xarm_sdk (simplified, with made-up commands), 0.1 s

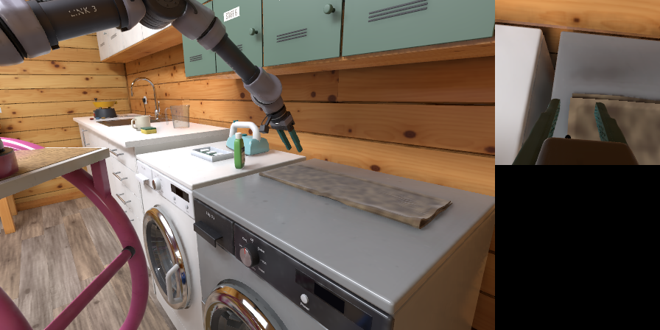R 828 521 78, 39 39 -84, 71 -71 0, 43. Camera 791 -479 284, -13 96 -26, 99 13 -3
arm.set_servo_cartesian([827.5, 521.3, 78.0, 179.9, -33.1, 45.2])
arm.set_gripper_position(458)

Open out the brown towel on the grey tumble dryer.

arm.set_servo_cartesian([828.5, 520.4, 78.1, 179.9, -33.1, 45.2])
